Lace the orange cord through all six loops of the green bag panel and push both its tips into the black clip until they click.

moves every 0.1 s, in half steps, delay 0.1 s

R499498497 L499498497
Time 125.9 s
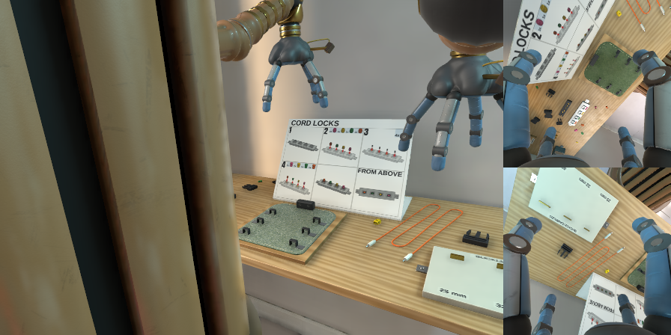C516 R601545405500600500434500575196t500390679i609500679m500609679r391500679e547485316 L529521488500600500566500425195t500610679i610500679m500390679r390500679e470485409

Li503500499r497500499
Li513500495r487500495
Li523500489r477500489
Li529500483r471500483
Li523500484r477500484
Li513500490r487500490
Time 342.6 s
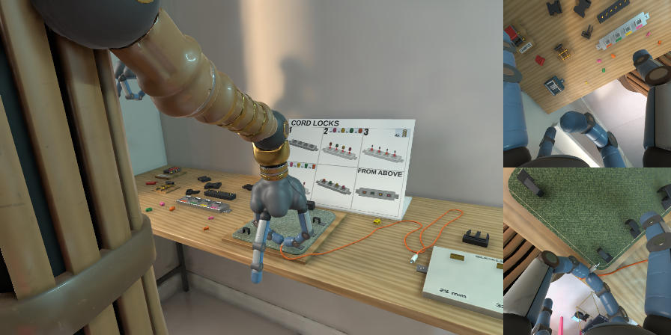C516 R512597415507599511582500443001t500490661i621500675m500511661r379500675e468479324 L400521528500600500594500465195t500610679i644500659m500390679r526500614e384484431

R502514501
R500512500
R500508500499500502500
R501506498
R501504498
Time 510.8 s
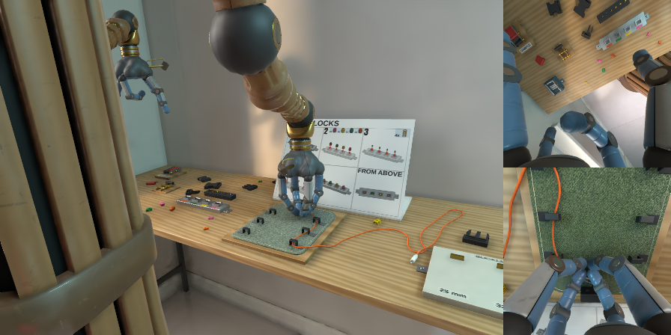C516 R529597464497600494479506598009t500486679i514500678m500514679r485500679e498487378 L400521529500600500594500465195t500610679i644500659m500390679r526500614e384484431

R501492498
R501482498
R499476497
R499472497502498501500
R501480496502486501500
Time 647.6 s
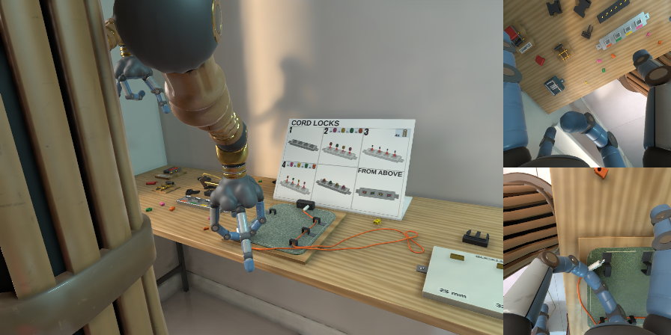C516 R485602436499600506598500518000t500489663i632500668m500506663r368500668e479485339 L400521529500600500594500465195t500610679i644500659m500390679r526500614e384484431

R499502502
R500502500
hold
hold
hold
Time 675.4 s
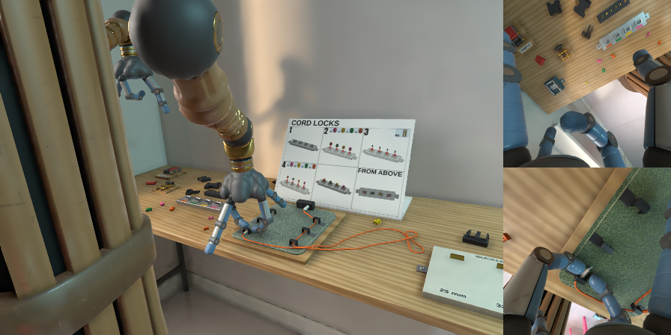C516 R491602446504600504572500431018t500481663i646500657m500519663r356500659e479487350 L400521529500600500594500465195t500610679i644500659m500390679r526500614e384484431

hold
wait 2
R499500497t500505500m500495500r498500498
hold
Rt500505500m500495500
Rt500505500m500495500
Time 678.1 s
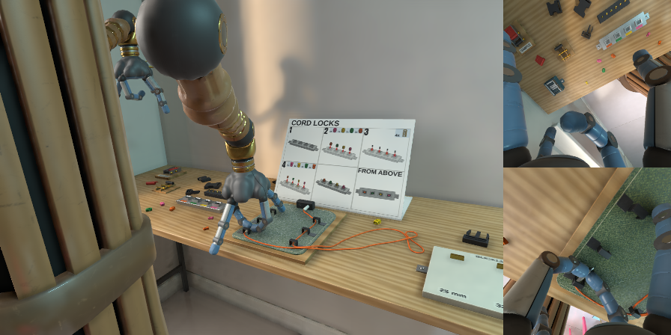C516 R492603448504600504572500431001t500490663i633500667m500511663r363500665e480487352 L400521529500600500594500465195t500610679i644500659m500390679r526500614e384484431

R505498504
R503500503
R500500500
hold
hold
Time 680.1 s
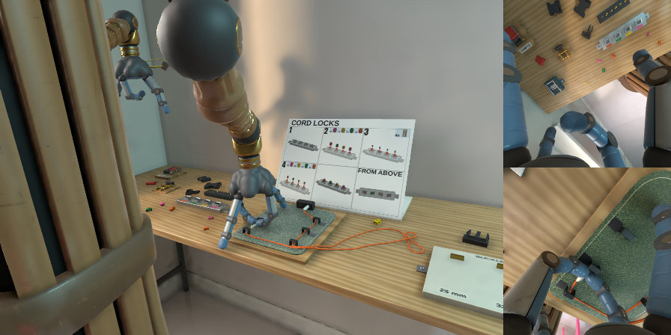C516 R495603455503600503576500435000t500490663i633500667m500510663r363500665e484488358 L400521529500600500594500465195t500610679i644500659m500390679r526500614e384484431

R500498500
R502498501
R501500503
R501500503
hold
hold
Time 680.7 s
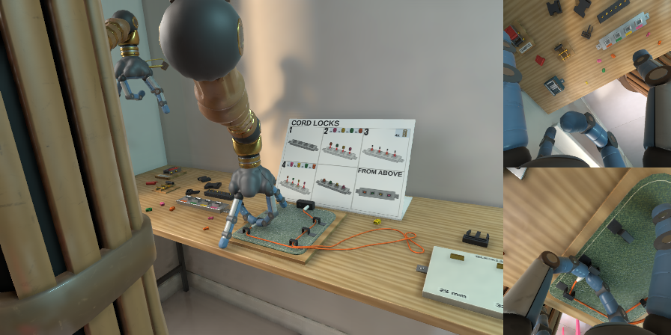C516 R496603455503600503576500435000t500490663i633500667m500510663r363500665e485488359 L400521529500600500594500465195t500610679i644500659m500390679r526500614e384484431

Rt500501499i499500501r499500499
Rt500501500i500500501m500499500r499500500
Rt500499500i501500500m500501500
Rt500498500i500500499m500502500r499500499
Rt500497500m500502500
Rt500497500i500500499m500503500r501500501
Rt500495500m500504500
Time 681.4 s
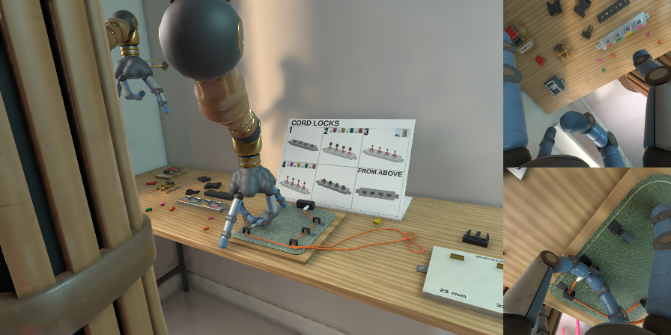C516 R496603455503600503576500435004t500489663i633500667m500512663r363500665e485488359 L400521529500600500594500465195t500610679i644500659m500390679r526500614e384484431

Rr500500501
Ri502500499r499500499
Ri506500496r495500496
Ri508500495r494500495
Ri508500494r492500493
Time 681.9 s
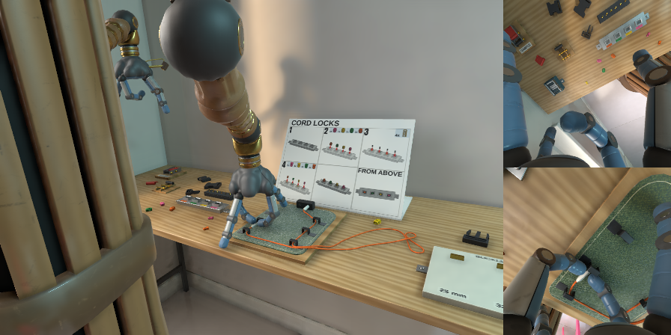C516 R496603456503600503576500435012t500484663i636500665m500515663r363500666e485488359 L400521529500600500594500465195t500610679i644500659m500390679r526500614e384484431

Ri506500495
Ri504500496r495500496
hold
Rr496500496
hold
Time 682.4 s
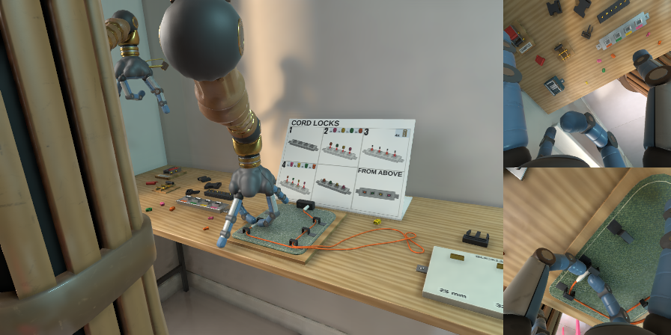C516 R496603456503600503576500435012t500484663i645500658m500516663r356500659e485488359 L400521529500600500594500465195t500610679i644500659m500390679r526500614e384484431

Ri501500500
hold
hold
R500500496
R497500492
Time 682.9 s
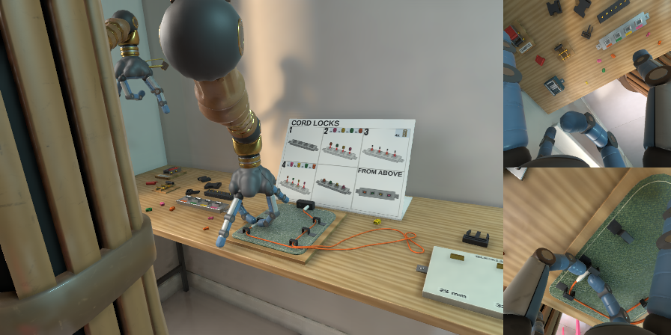C516 R496603456503600503576500435012t500484663i647500657m500516663r354500657e485488359 L400521529500600500594500465195t500610679i644500659m500390679r526500614e384484431

R493498491
R492498488
R492500488
R491500490
R492498488502502501500
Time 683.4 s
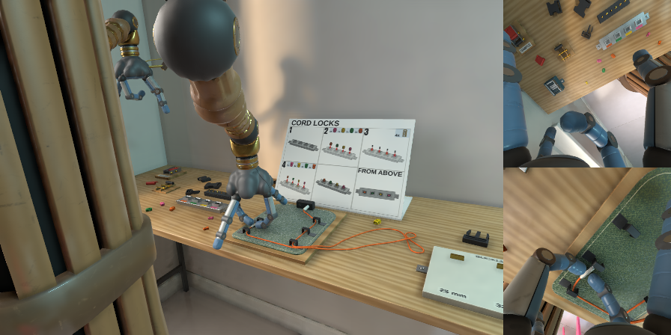C516 R494603453503600503576500435012t500484663i646500657m500516663r354500657e483488357 L400521529500600500594500465195t500610679i644500659m500390679r526500614e384484431

R492498488
R493500486501502498500
R492500488
R493500491
R496498494
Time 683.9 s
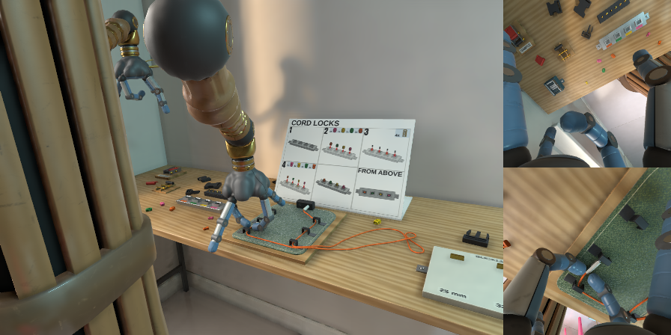C516 R491603450504600504575500434012t500484663i646500657m500516663r354500657e481487354 L400521529500600500594500465195t500610679i644500659m500390679r526500614e384484431

R498498495
hold
hold
hold
Rt500505500m500495500
hold
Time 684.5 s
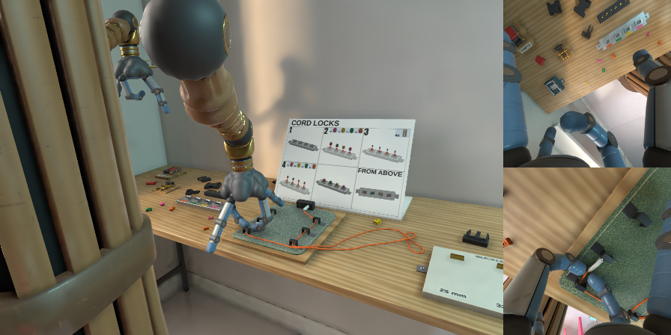C516 R491603450504600504575500434012t500484663i646500657m500516663r354500657e481487353 L400521529500600500594500465195t500610679i644500659m500390679r526500614e384484431

Rt500505500m500494499
Rt500505500m500494499
Rt500505500m500495500
Rt500500499m500499500
Rt500502498i498500502m500496497r503500503
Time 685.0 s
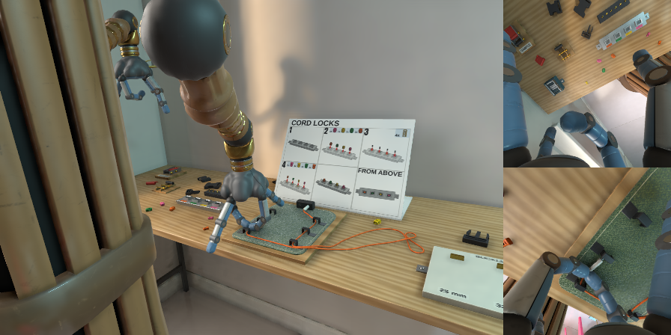C516 R491603450504600504575500434000t500492663i646500657m500508664r354500657e481487353 L400521529500600500594500465195t500610679i644500659m500390679r526500614e384484431

Ri496500504m500496497r506500505
Rt500503499i495500505r508500506
Ri495500504r508500506
Ri496500503r506500505
hold
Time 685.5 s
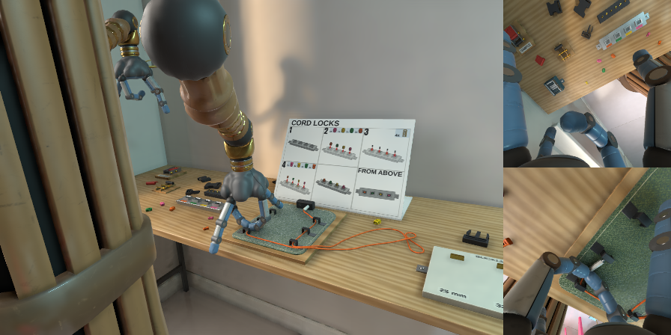C516 R491603450504600504575500434000t500492663i639500664m500508663r363500664e481487353 L400521529500600500594500465195t500610679i644500659m500390679r526500614e384484431

Rr504500503
hold
hold
Ri504500497
hold
hold
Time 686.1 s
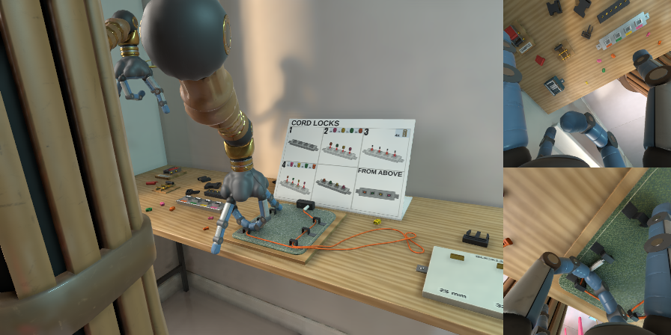C516 R491603450504600504575500434000t500492663i635500667m500508663r368500668e481487353 L400521529500600500594500465195t500610679i644500659m500390679r526500614e384484431

hold
R500498500
R502496501
hold
hold
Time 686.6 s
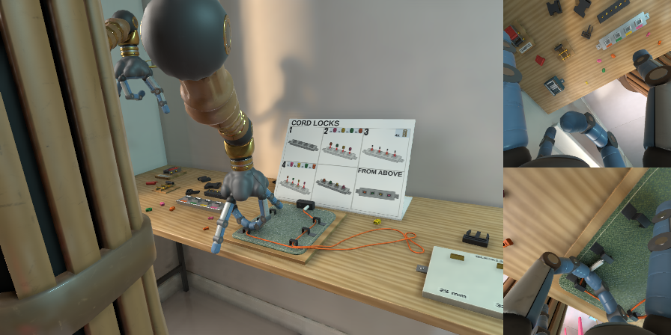C516 R491602450504600504575500434000t500492663i638500664m500508663r368500668e481487353 L400521529500600500594500465195t500610679i644500659m500390679r526500614e384484431

hold
R500498500499500502500
R502500501497498503500
R502500501496498505500
R502500501497500503500
R503500499497500501500
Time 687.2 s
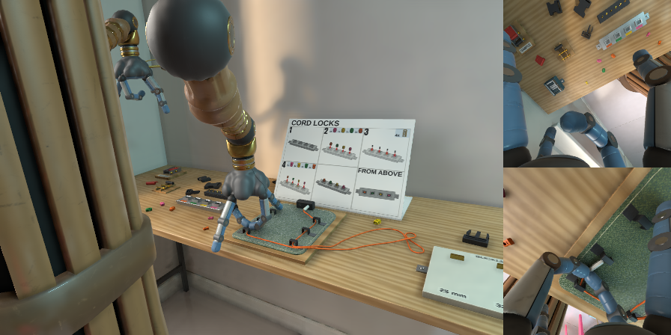C516 R491603450501600502576500435000t500492663i638500664m500508663r368500668e482487355 L400521529500600500594500465195t500610679i644500659m500390679r526500614e384484431

R501498498
hold
hold
R501500498
hold
R502500501
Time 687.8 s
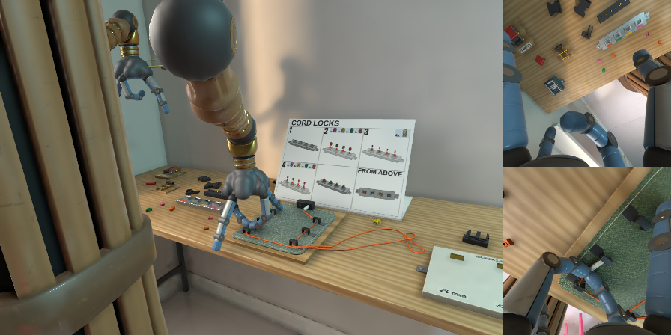C516 R491603451501600501576500435000t500492663i638500664m500508663r368500668e482488356 L400521528500600500594500465195t500610679i644500659m500390679r526500614e384484431

hold
R502498501
R503498499
R504498500
R504500501
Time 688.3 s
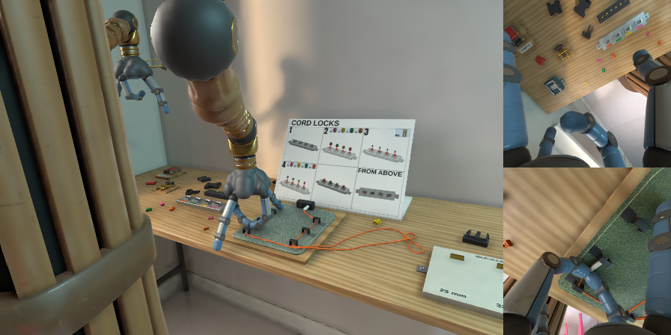C516 R492603451501600501576500435000t500492663i638500664m500508663r368500668e483488356 L400521529500600500594500465195t500610679i644500659m500390679r526500614e384484431

R502500501500498500500
R502498501
hold
hold
R503500499
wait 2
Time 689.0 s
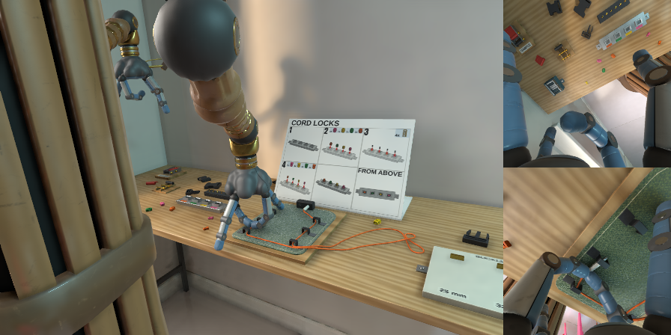C516 R492603452501600501576500435000t500492663i638500664m500508663r368500668e483488357 L400521529500600500594500465195t500610679i644500659m500390679r526500614e384484431

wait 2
R502498501
R504498501
R503498503502498501500
R503498503
R504500501
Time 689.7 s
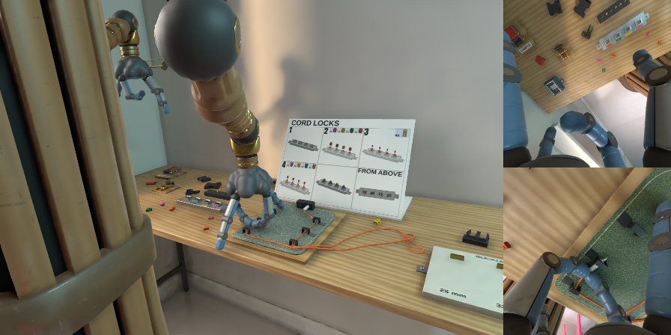C516 R493603453501600501577500436000t500492663i638500664m500508663r368500668e484488358 L400521529500600500594500465195t500610679i644500659m500390679r526500614e384484431

R506500502
R506498502501498498500
R504498501
R504500501500498500500
R506500502
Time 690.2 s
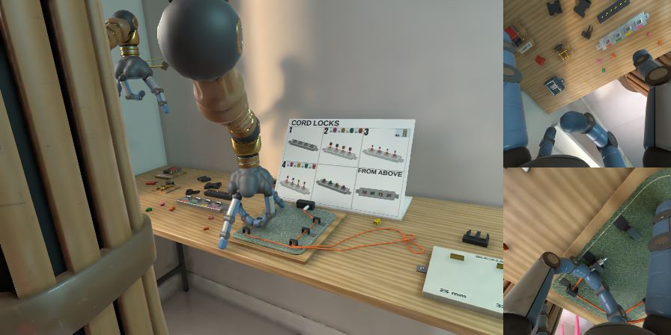C516 R494603454502600502578500437000t500492663i638500664m500508663r368500668e484488359 L400521529500600500594500465195t500610679i644500659m500390679r526500614e384484431

R504500501
R504500501
R503498503500498500500
R504498501
R504498501
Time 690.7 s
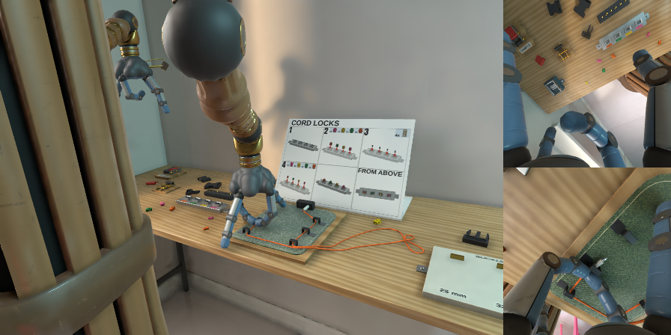C516 R495603455501600501578500438000t500492663i638500664m500508663r368500668e485488360 L400521529500600500594500465195t500610679i644500659m500390679r526500614e384484431

hold
hold
hold
Rt500501499i501500499m500498498r499500499
Rt500497500i504500497m500503499r494500495
Rt500492500i505500496m500508500r488500491
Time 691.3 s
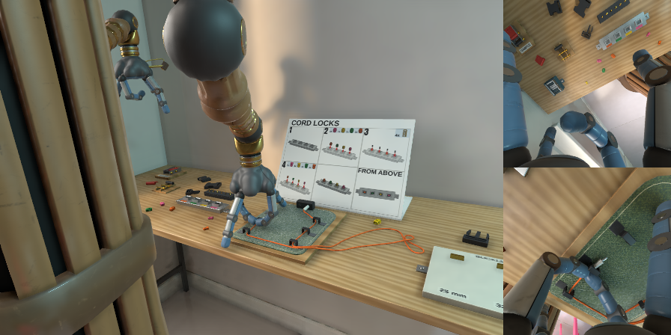C516 R496603455501600501578500438000t500492663i638500665m500508663r367500668e485488360 L400521529500600500594500465195t500610679i644500659m500390679r526500614e384484431

Rt500490500i505500496m500510500r489500491
Rt500492500i505500496r492500494
Rt500497500i504500496
hold
Ri504500496
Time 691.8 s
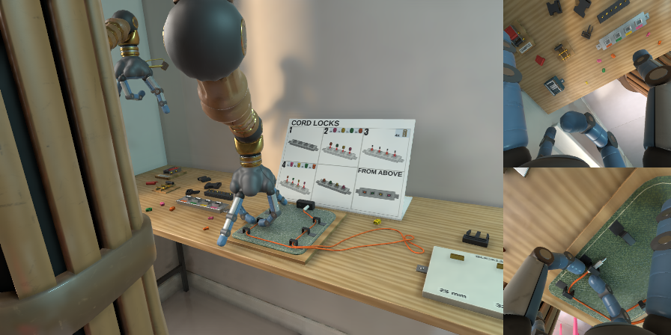C516 R496603455501600501578500438017t500481663i643500661m500518663r354500657e485488360 L400521529500600500594500465195t500610679i644500659m500390679r526500614e384484431

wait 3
R500500496
hold
R499498497
hold
hold
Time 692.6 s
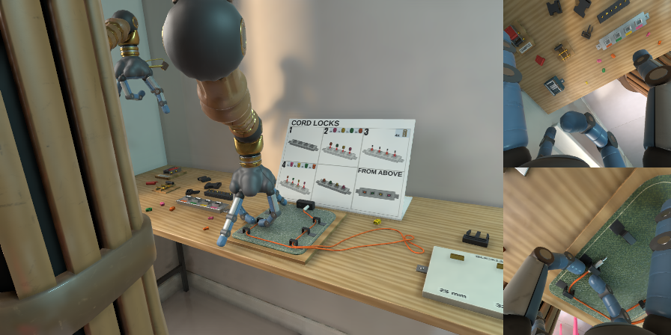C516 R495602455501600501578500438017t500482663i643500661m500518663r354500658e485488360 L400521529500600500594500465195t500610679i644500659m500390679r526500614e384484431

hold
R501496498
R501492498
R501486498
R501484498
R503484499
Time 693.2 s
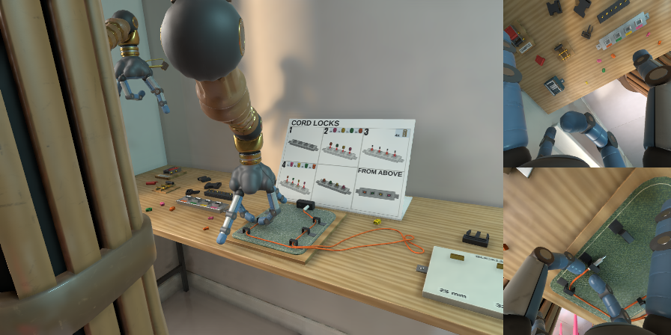C516 R495601455501600501578500438017t500482663i643500661m500518663r354500658e485488359 L400521529500600500594500465195t500610679i644500659m500390679r526500614e384484431

R502488501500502500500
R505492504500504500500
R510494508500506500500
R511496511500506500500
R511498511500506500500
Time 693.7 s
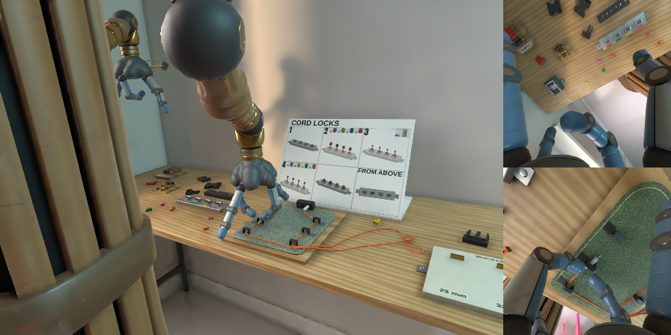C516 R497598457501600501576500435017t500482663i643500661m500518663r354500658e485488360 L400521529500600500594500465195t500610679i644500659m500390679r526500614e384484431

R511498511500506500500
R511498511502506501500
R509500510502506501500
R509502510500504500500
R508502507500502500500
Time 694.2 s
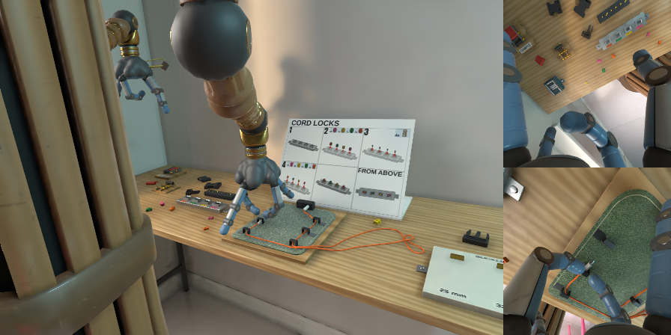C516 R500598460501600502573500431017t500482663i643500661m500518663r354500658e487488363 L400521529500600500594500465195t500610679i644500659m500390679r526500614e384484431

R507502505500502500500
hold
hold
hold
R501500498
R501502498500498500500
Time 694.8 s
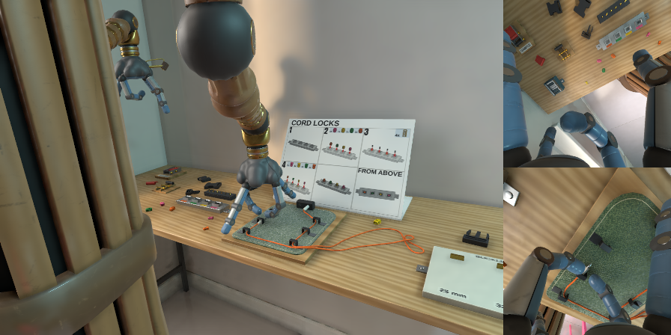C516 R501599462501600501572500430017t500482663i643500661m500518663r354500658e489488365 L400521529500600500594500465195t500610679i644500659m500390679r526500614e384484431

R499506497500496500500
R499508497500496500500
R499506497500496500500
R499506497502496501500
R501508498
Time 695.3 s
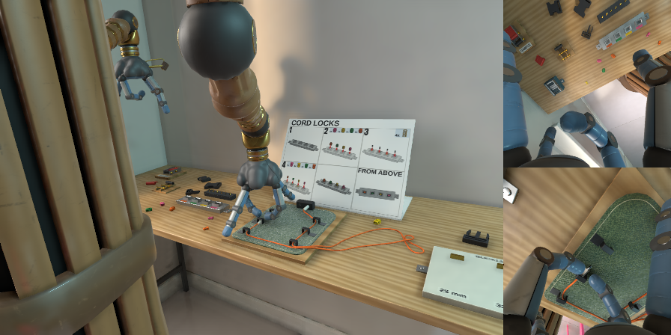C516 R500600461501600501574500433017t500482663i643500661m500518663r354500658e489488366 L400521529500600500594500465195t500610679i644500659m500390679r526500614e384484431

R501508498500498500500
R501504498
R499502497
hold
hold
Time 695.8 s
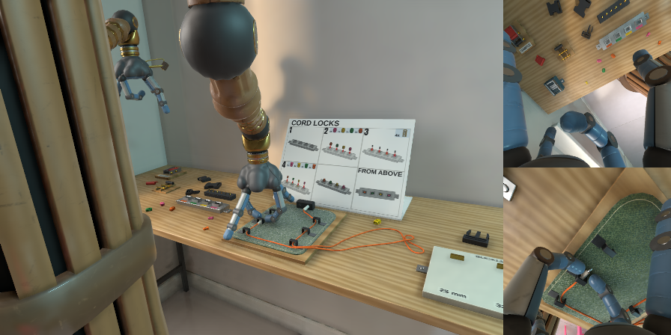C516 R500602461501600501575500434017t500482663i643500661m500518663r354500658e489488366 L400521529500600500594500465195t500610679i644500659m500390679r526500614e384484431

R501500498
hold
hold
hold
R501500498
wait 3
Rt500505500i503500497m500495500
hold
Rt500505500m500495500
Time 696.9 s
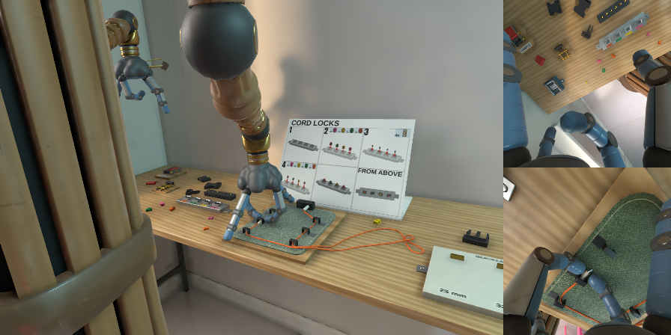C516 R500603461501600501575500434015t500483663i642500661m500517663r354500658e489488366 L400521529500600500594500465195t500610679i644500659m500390679r526500614e384484431

Rt500505500i504500496m500495500
Rt500505500m500495500
Rt500505500m500495500
Rt500501499i504500496m500498498
Rt500501497i502500499m500497496r503500503
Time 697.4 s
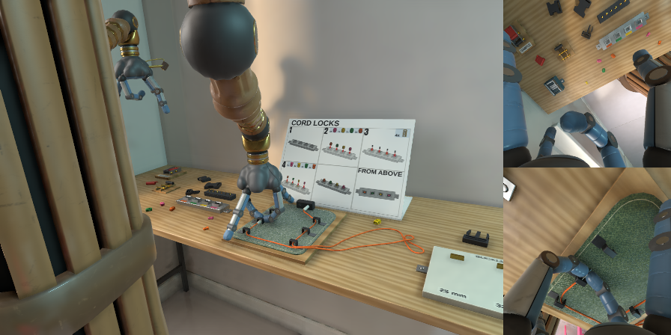C516 R500603461501600501575500434002t500490664i641500662m500511664r354500658e489488366 L400521529500600500594500465195t500610679i644500659m500390679r526500614e384484431

Ri500499500r505500504
Rt500503498i499500501m500497498r506500505
Ri497500502m500497499r504500504
Rr506500504
Rt500502499r504500503
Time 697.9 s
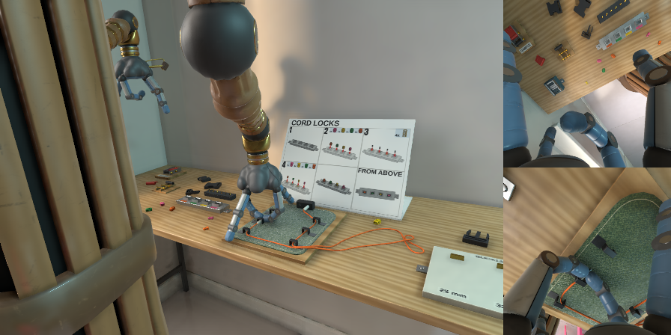C516 R500603461501600501575500434000t500490662i640500663m500510662r359500662e489488366 L400521529500600500594500465195t500610679i644500659m500390679r526500614e384484431

Ri496500503r501500500
Ri495500504
hold
hold
hold
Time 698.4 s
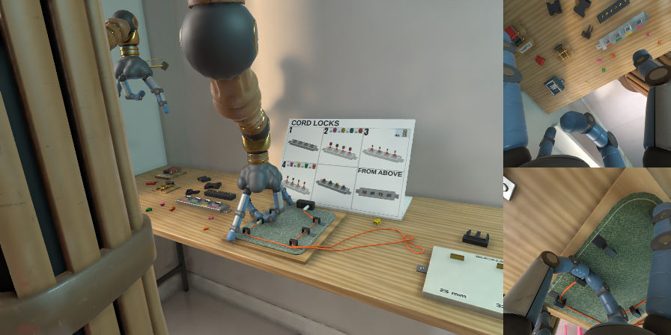C516 R500603461501600501575500434000t500490663i634500667m500510663r365500666e490488367 L400521529500600500594500465195t500610679i644500659m500390679r526500614e384484431

Ri499500500
R502498501
R504496501
R503496503500502500500
R503498503
R505498504499502502500
